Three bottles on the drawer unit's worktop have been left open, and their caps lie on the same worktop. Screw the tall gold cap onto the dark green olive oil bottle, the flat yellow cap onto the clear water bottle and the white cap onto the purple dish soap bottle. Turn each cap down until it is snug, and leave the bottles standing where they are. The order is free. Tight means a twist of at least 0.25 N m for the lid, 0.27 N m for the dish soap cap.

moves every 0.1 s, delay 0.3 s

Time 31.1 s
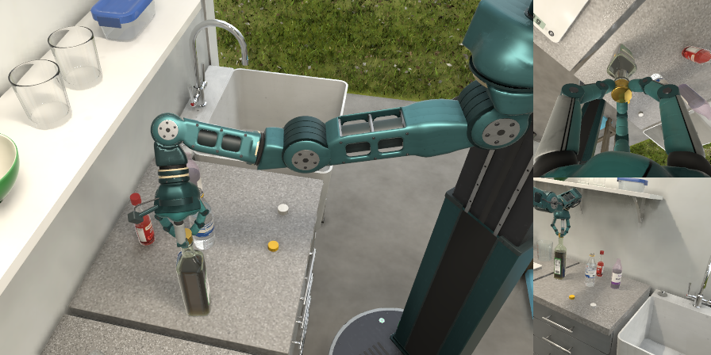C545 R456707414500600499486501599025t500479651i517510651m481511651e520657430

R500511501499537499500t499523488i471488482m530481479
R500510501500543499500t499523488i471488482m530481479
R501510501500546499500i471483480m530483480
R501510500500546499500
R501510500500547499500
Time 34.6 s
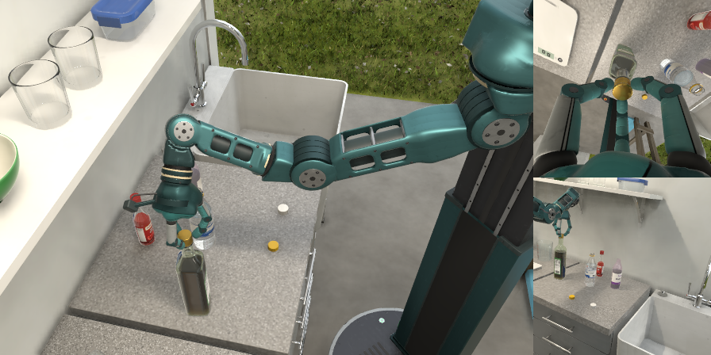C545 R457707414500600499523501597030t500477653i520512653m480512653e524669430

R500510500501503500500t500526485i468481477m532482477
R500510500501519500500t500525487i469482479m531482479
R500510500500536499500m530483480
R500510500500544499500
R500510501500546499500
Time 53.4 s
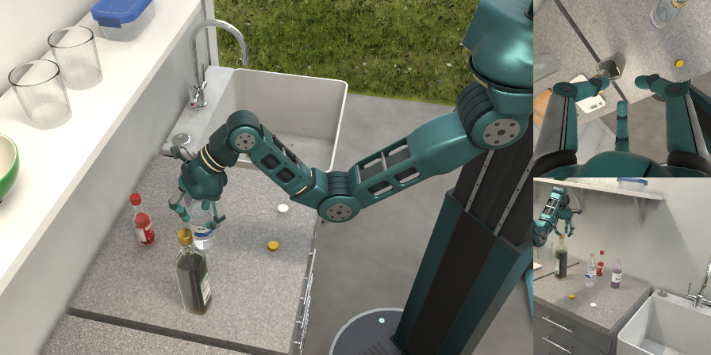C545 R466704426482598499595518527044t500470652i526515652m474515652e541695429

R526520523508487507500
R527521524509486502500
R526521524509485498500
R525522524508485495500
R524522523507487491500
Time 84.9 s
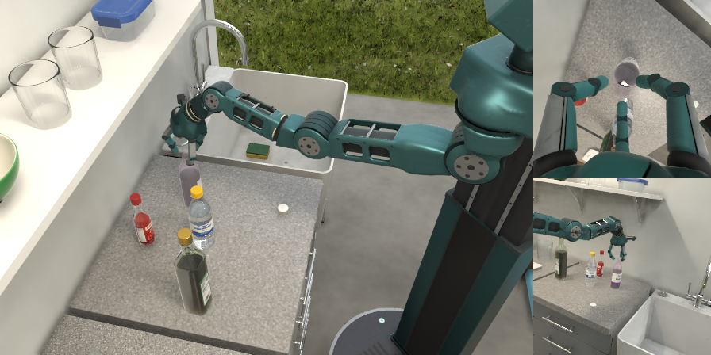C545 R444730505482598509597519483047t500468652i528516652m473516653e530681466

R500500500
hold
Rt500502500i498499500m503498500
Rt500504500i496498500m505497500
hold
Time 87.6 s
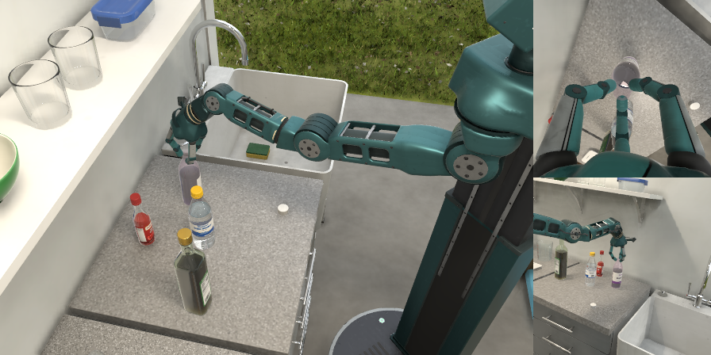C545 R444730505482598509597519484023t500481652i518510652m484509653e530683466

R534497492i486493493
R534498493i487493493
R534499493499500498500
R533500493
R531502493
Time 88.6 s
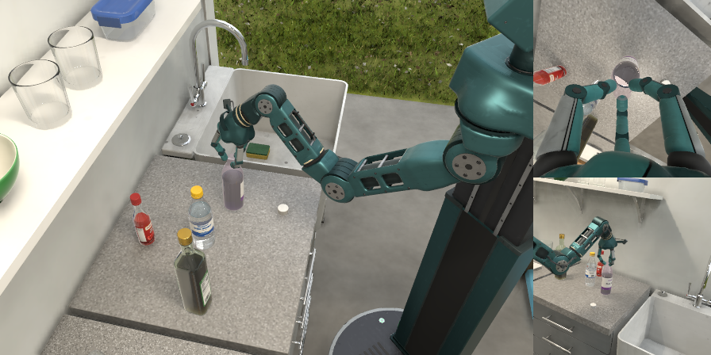C545 R477729498483598508597518483022t500481652i518510652m484509652e548714462

R500503500
R501502499
hold
hold
hold
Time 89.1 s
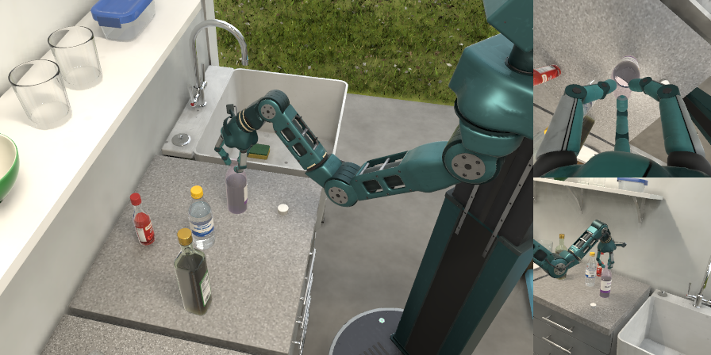C545 R478732498484598508597517483022t500481652i518510652m484509652e550717462

R500501500t500509496i488494494m513493494
Rt500504499i494497498m506497498
Rt500499500i501500500m499500500
hold
Rt500499500i502501500m498501500
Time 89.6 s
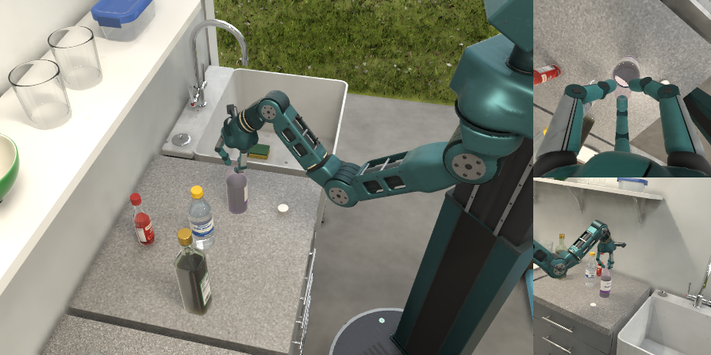C545 R478732498484598508597517483022t500481652i518510652m484509652e550717461

Rt500498500i502501500m498501500
Rt500496500i503502500m496502500
Rt500490499i507504500m492505500
Rt500490499
R500499500i504502500
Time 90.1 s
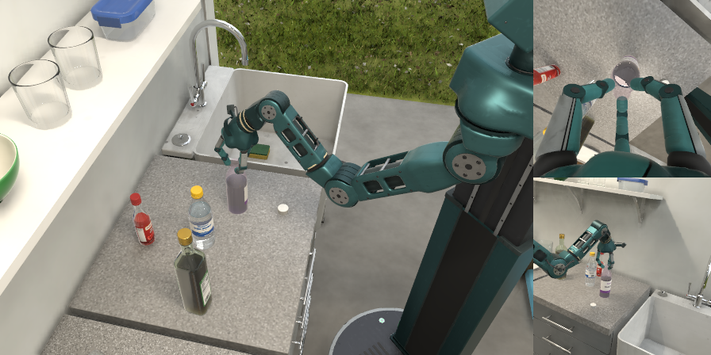C545 R478733498484598508597517483028t500478653i520512652m482511653e550717461

Rt500499500
hold
R500498500
hold
R500498500
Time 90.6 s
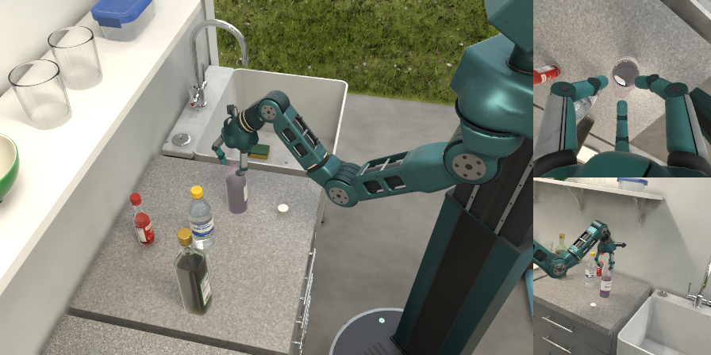C545 R478732498484598508597517483045t500468652i526515652m474515653e550717461

R500491500
R501480500
R512479503502500501500
R528486508503501502500
R537501508506497504500
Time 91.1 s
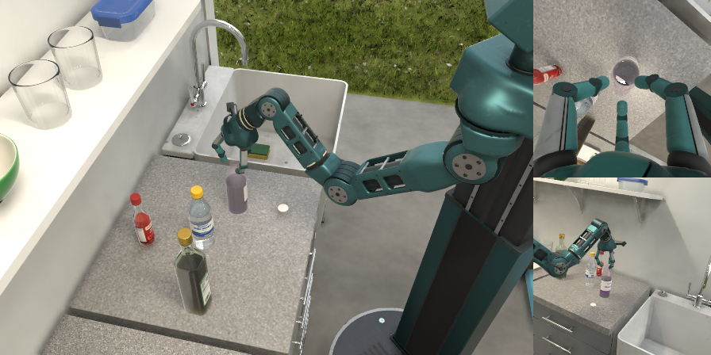C545 R478729498484598508597517483044t500470652i526515652m474515653e549716462

R537514505509491506500
R531522501510486505500
R525523499509484502500
R521524498507484499500
R519525497506483497500
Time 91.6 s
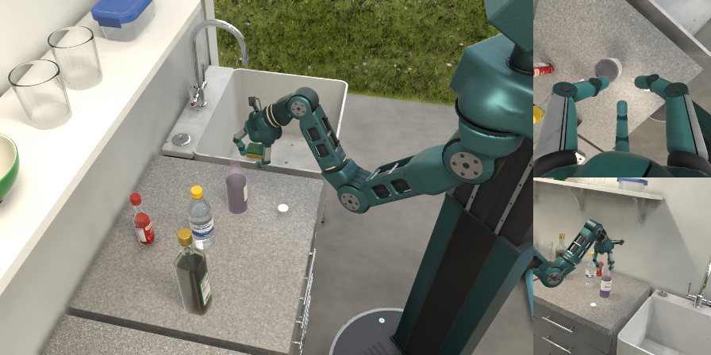C545 R494728501475595517596526494044t500470652i526515652m474515653e559724462

R517525496505483495500
R516525496503483493500
R515528494500484492500
R514532493498485490500
R512535492497489490500
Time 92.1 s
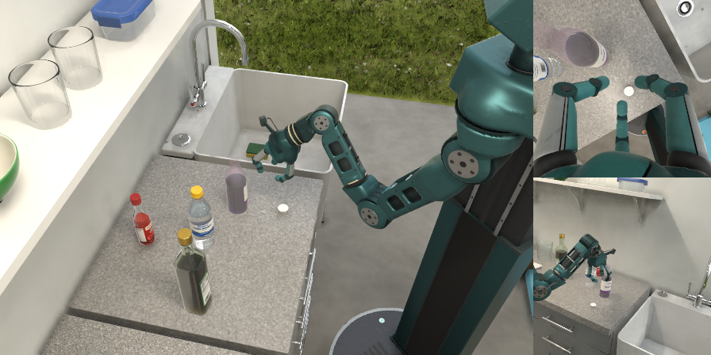C545 R504742499473594520594521528044t500470652i526515652m474515653e572733457

R511536493496494491500
R508531494496497494500
R504522497
R501511499
R500504500
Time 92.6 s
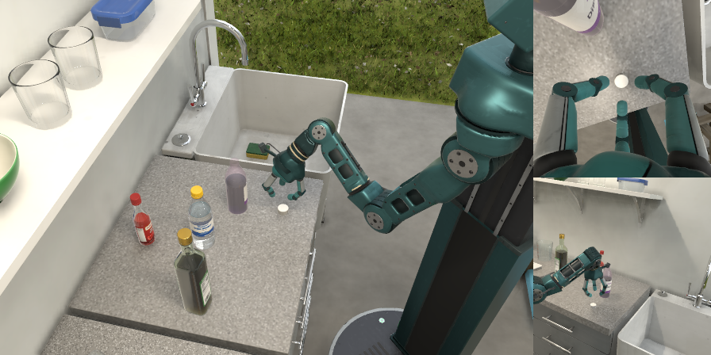C545 R512760496485598512588508546044t500470652i526515652m474515653e576735455

hold
hold
hold
R500508500497500495500
R499518501494500491500
R498523501493500491500
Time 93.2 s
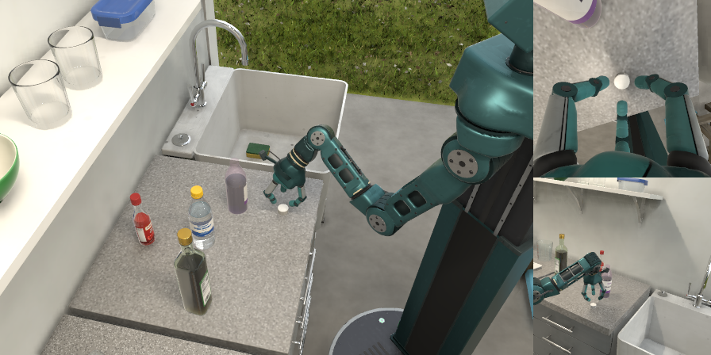C545 R512764495486598511588507546044t500470652i526515652m474515653e578736454

R498524501494500492500
R499519501496500495500
R500512500
hold
hold
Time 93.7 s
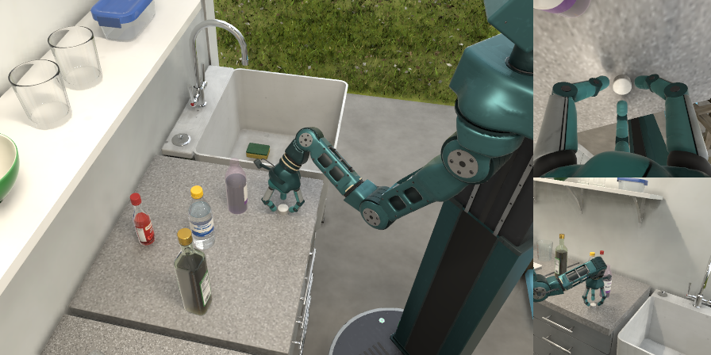C545 R512774495499600501589500546044t500470652i526515652m474515653e573733458

hold
hold
Rt500504500i496498500m505497499
hold
Rm505497500
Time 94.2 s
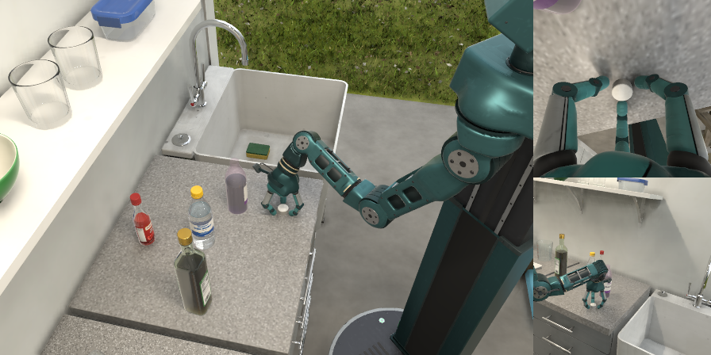C545 R512777495500600500589500546044t500470652i526515652m474515653e573733458

Rt500504500i496498500m504498500
Rt500504500i496498500m504498500
Ri496498500m504498500
Rt500504500i496498500m504498500
Rt500504499i494497498m506497498
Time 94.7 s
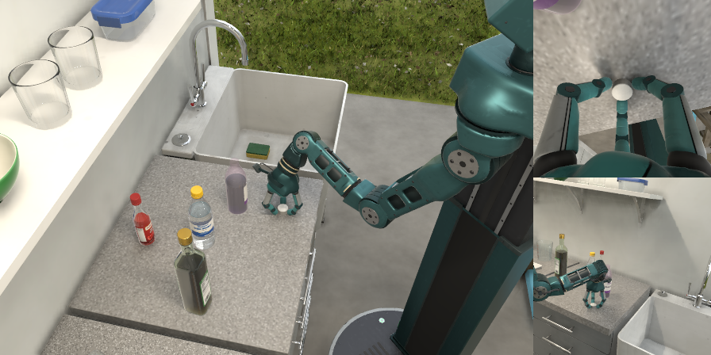C545 R512777495500600500589500546033t500475652i522512652m480512652e573733458

Rt500514494i482490490m518490490
Rt500523488i471483481m529484480
Rt500525486i469482478m531482477
Ri470483479m530483478
Rm529483479
hold
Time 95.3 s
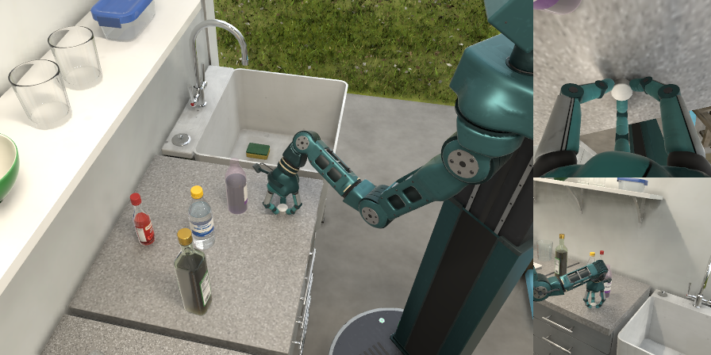C545 R512777495500600500589500546025t500478652i518511652m483510652e573733458

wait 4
R500494500501500501500
R500484500502501503500
R500473501504502506500
R500465503507504509500
R499462505508505512500
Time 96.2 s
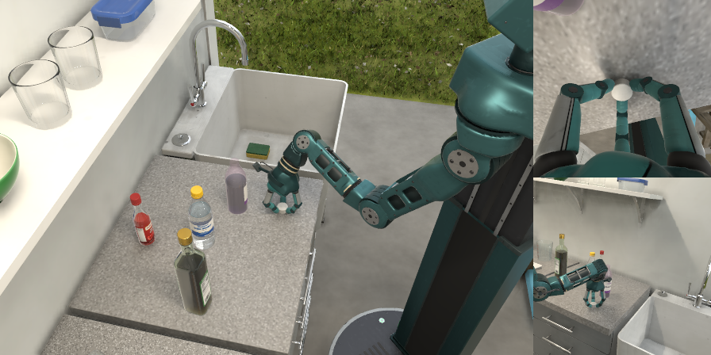C545 R512775495499600501589500546025t500479651i518511651m483510651e573733458

R498465507509506513500
R497466509509506513500
R494463512509504513500
R490460516509501511500
R487458519507496505500
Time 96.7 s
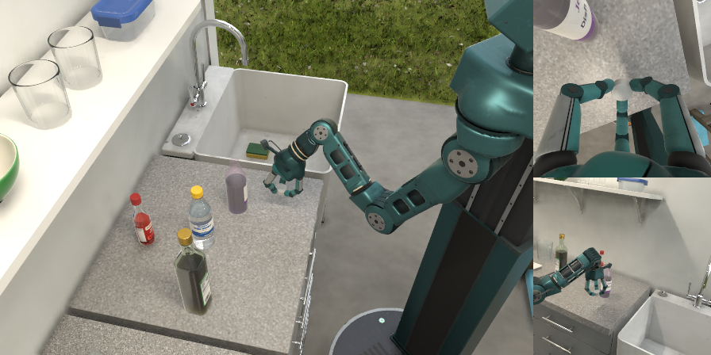C545 R511756498480597516591513539025t500479651i518511651m483510651e577736455

R483459520506491500500
R479463520505487497500
R477468515504485495500
R477473509504484494500
R477478502504484494500
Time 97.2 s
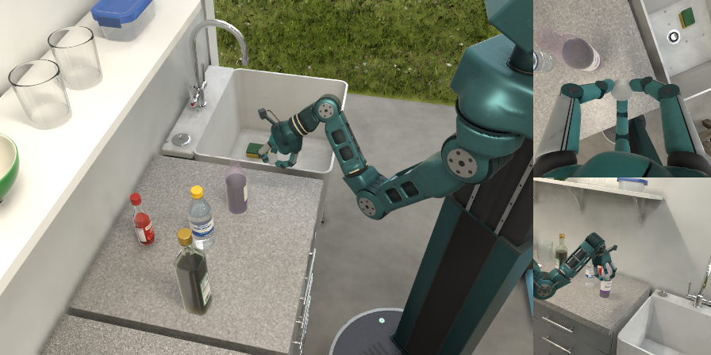C545 R503734508467591526586517547025t500479651i518511651m483510651e572730463

R477482495503483495500
R477487489503483496500
R478491484504483497500
R480494479504484499500
R482496476504486500500
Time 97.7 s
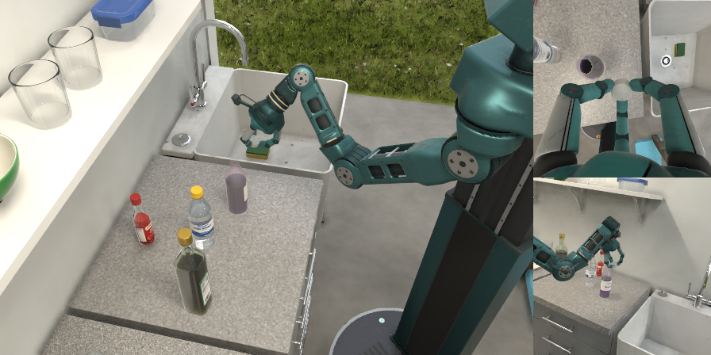C545 R491722510469592523569505572025t500479651i518511651m483510651e557714474

R486500479503489501500
R492503484502493502500
R496504490501496501500
hold
R500501499500500500500
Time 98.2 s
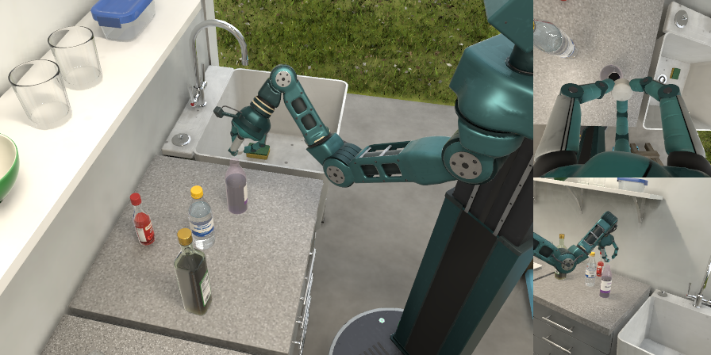C545 R481720499465591521548499587025t500479651i518511651m483510651e549710471

hold
hold
hold
R500505501499500498500
R500510502498500496500
R499513502497500495500
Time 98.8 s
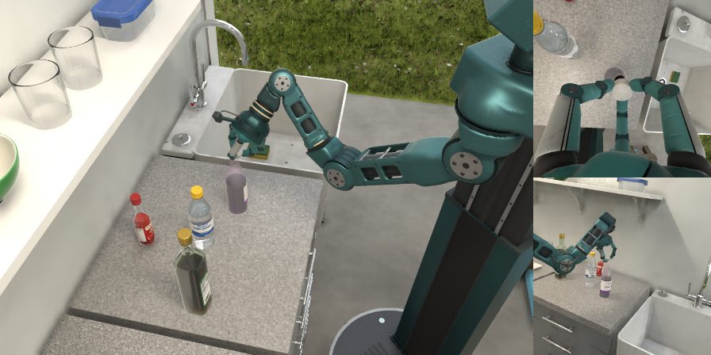C545 R480721497463591521547498588025t500479651i518511651m483510651e549711470

R498513501497500495500
R498510501
R499507500
R499504501
R498501501
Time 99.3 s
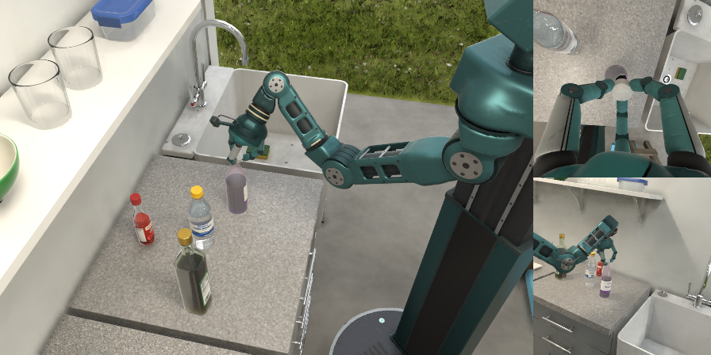C545 R480726498470594517547499588025t500479651i518511651m483510651e548710470

R497500502500500499500
R496500502499500498500
R496500502496500494500
R497501501494500490500
R497502501493500488500
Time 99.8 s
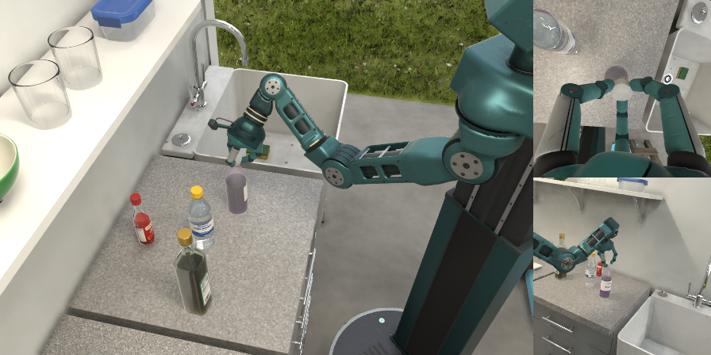C545 R479728498471594517547498588025t500479651i518511651m483510651e548709470

R498503501492500487500
R498503501493500488500
R499503501495500490500
R500502501497500493500
R500501500498500497500
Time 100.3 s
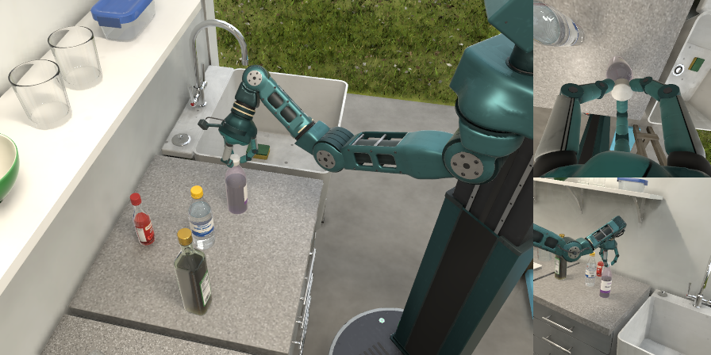C545 R478729499489599506546500589025t500479651i518511651m483510651e541697474

R500502500499500499500
R501502500
hold
hold
R500506500
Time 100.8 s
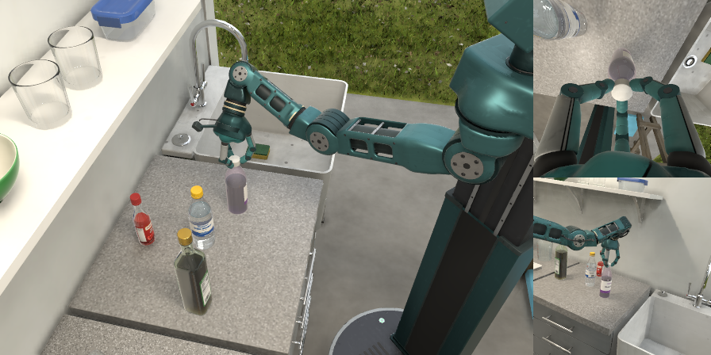C545 R478730499500600500546500589025t500479651i518511651m483510651e538686476

R501509500500503500500
R501510499500519499500
R501510499500537499500
R500510499500545499500
R500510498499547499500
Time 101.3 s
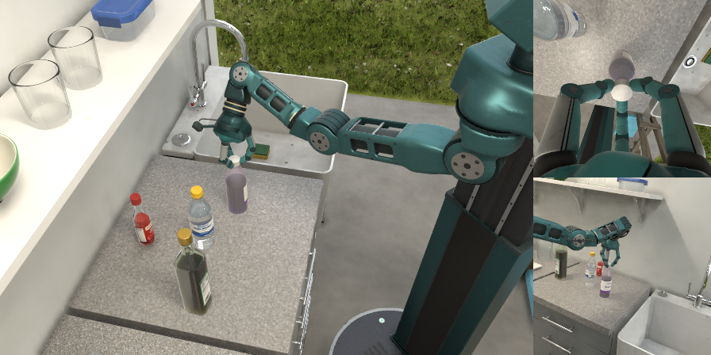C545 R478730499499600500548500588025t500479651i518511651m483510651e538687476

R501510498499547499500
R501510498499547500500
R500510498500547499500m528483481
R500510498500543499500
R500510498500527499500
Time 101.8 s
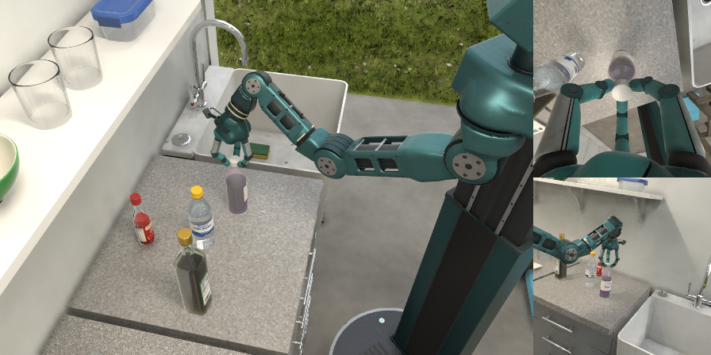C545 R478731499500600500596500529025t500479651i518510651m483510651e543703470

R500509498500510499500
hold
R500509499499501499500
hold
hold
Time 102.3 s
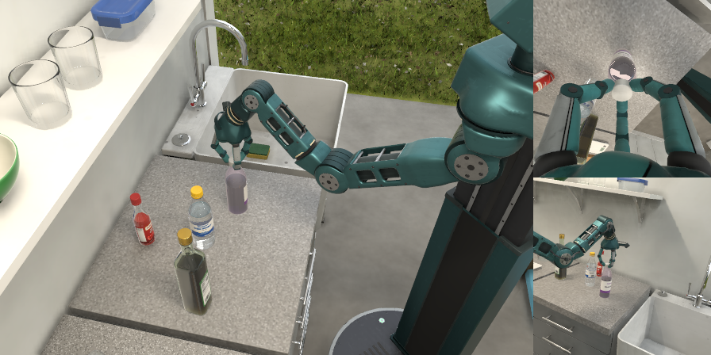C545 R478731498499600501596501471025t500479651i518510651m483510651e543708464

R500505499t500518491i477486486m522487486
R500501499t500506498i492495497m508495497
R500500499t500499500i500500501m500500501
R500499499t500499500i501500500m499500500
R500499499t500498499i501501499m499501499
